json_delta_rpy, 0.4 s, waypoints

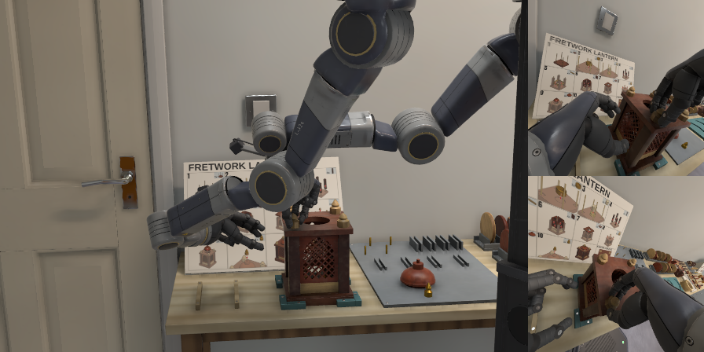R 445 106 189, 1 1 -100, 38 -92 0, 20, tips 13 27 125, 24 63 126, 6 62 125, -10 43 56, -22 42 51. L 501 166 144, -35 -80 -49, -84 51 -22, 51, tips 15 -14 125, 24 -80 126, 6 -80 126, -10 -40 66, -21 -39 59. Base. Camera -662 887 581, 82 -53 -21, -54 -84 -3

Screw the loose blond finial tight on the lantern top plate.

{"right": {"position": {"x": 0.1, "y": 1.0, "z": -0.7}, "rotation": {"roll": -0.1, "pitch": 0.4, "yaw": 41.7}, "grip": 0.38, "thumb": {"thumb_x": 1.3, "thumb_y": -7.4, "thumb_z": 0.1}, "index": {"index_x": 0.0, "index_y": 9.6, "index_z": -0.1}, "middle": {"middle_x": 0.0, "middle_y": 9.8, "middle_z": 0.1}, "ring": {"ring_x": 0.0, "ring_y": -1.0, "ring_z": 3.0}, "little": {"little_x": 0.0, "little_y": -1.0, "little_z": 2.5}}, "left": {"position": {"x": 0.3, "y": 0.2, "z": -0.3}, "grip": 0.54, "thumb": {"thumb_x": -0.1, "thumb_y": -0.2, "thumb_z": 0.0}, "index": {"index_x": 0.0, "index_y": -0.2, "index_z": 0.0}, "middle": {"middle_x": -0.1, "middle_y": 0.1, "middle_z": -0.1}, "ring": {"ring_x": 0.0, "ring_y": -0.1, "ring_z": 0.0}, "little": {"little_x": 0.2, "little_y": 0.0, "little_z": 0.0}}, "base": {"forward": 0.2, "left": -0.3, "turn_left": 0.0}}
